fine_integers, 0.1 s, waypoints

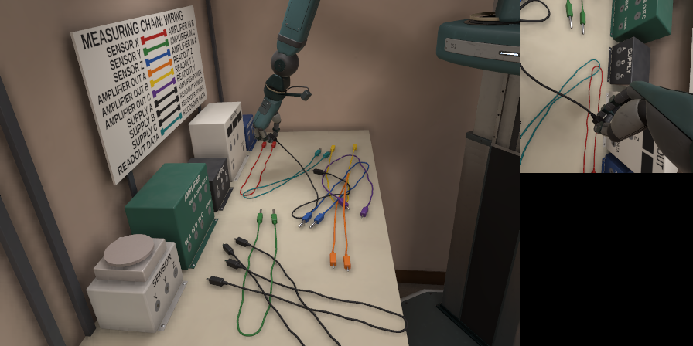R 427 -420 137, -34 -43 -84, 91 9 -41, 8, tips 16 34 124, 22 57 126, 6 57 124. Base. Camera 843 630 567, -30 -85 -44, -92 37 -9
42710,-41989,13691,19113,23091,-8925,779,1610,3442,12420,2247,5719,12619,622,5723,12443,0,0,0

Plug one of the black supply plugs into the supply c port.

48649,-37899,11691,12483,26619,-10211,0,1978,7058,10613,1900,3433,11521,526,4427,11730,7,0,1
